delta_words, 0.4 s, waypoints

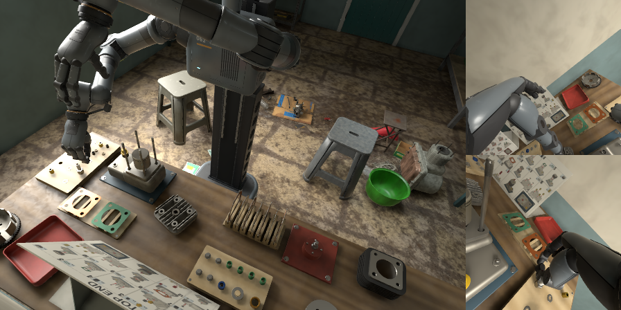R -443 742 650, -1 100 0, -10 0 -100, 2, tips 15 33 123, 24 58 124, 6 45 64, -14 43 56. L -304 377 551, 0 100 0, 43 0 90, 96, tips 17 13 122, 29 -106 123, 6 -107 125, -18 -107 121. Base. Camera 832, 7 72 69, 100 -9 0

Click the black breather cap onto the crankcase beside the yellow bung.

R right 76 down 3 away 16 tipaway 0 close 2t505517494i499483493m500499501r500500500 L right 0 tipaway 0 B500500500
